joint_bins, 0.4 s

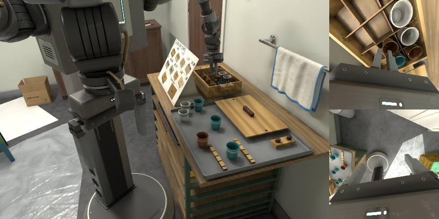R joints 113 34 -108 97 -83 18 151, 543 -275 431, 0 0 -100, 0 -100 0, 110. L joints 49 98 -130 87 -4 8 8, 92 725 107, 10 2 -100, 97 23 10, 14. Torso joints 882. Base. Camera 863 -449 718, -62 58 -53, 71 70 -7

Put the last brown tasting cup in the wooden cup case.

128 128 128 128 128 128 128 255 130 141 168 158 86 107 125 43 127 128 128 128
